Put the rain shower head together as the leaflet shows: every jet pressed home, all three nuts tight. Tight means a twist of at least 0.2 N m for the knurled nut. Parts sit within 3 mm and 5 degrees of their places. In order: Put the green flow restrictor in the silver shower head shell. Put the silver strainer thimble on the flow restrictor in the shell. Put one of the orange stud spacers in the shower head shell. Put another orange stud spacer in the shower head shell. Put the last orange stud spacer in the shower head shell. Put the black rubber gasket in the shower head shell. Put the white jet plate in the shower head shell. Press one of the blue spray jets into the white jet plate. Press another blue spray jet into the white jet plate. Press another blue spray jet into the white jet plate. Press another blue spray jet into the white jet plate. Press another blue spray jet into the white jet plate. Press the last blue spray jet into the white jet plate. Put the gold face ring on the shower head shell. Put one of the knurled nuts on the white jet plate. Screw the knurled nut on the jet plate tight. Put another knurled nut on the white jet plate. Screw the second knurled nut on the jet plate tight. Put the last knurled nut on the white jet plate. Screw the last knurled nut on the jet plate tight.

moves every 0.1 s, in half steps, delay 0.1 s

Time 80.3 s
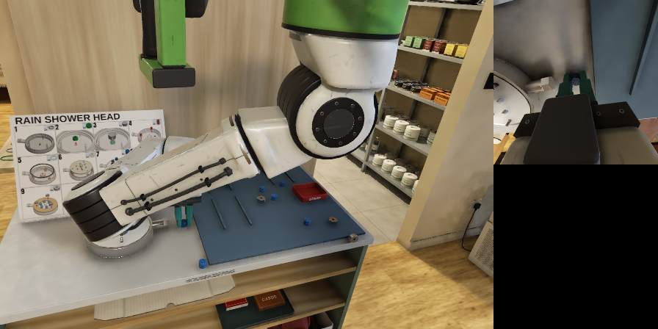C528 R465650438500600500594500534018e449578358

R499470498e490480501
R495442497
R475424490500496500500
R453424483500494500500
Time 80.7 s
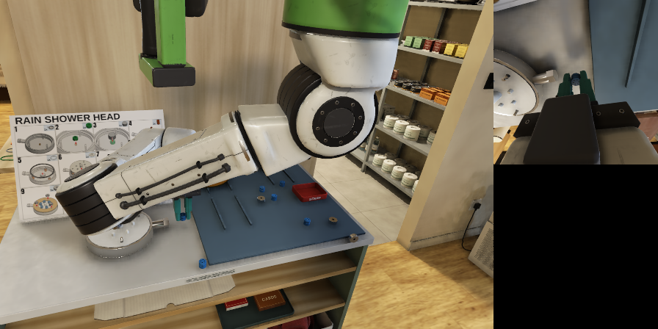C528 R464642438500600500594500534018e447574358

R425448472499494498500
R406480465499492498500e490472458
R398498462500492500500
R405502464501494502500
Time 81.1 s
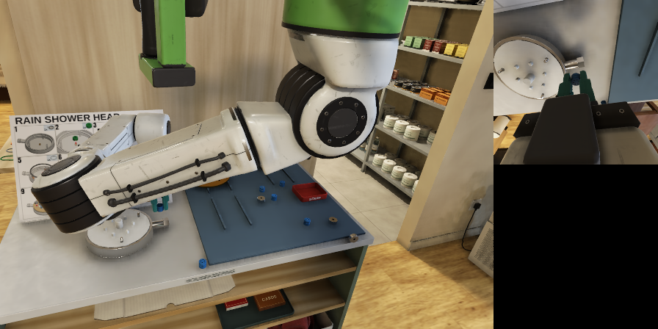C528 R444633431500600500592500540018e444566348

R425512472501496502500
R449518481
R475514490
R492504497
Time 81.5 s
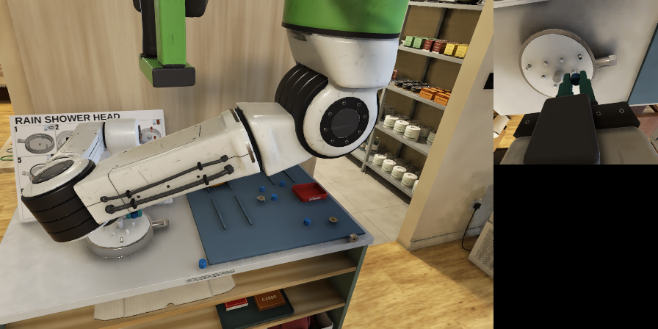C528 R433636426500600500591500542018e445566345

hold
R500500500
hold
R500508500
R500516500
